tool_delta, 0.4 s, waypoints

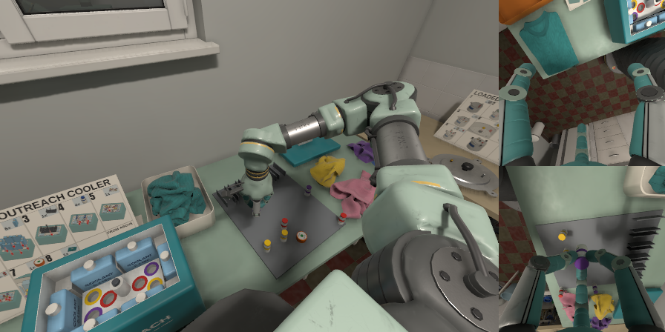R 23 528 411, 1 100 6, 2 -6 100, 15, tips 0 -16 146, 14 7 146, -14 8 146. L -605 189 -66, 0 100 0, 79 0 62, 142, tips 0 82 147, 71 -41 147, -71 -41 147. Base. Head -38 41. Camera 731, 0 66 75, 100 0 0

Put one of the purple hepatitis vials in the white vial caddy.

R640423437498498458485t500508496i490495495m510495495 L500499500500500500500 B500500500 E501500
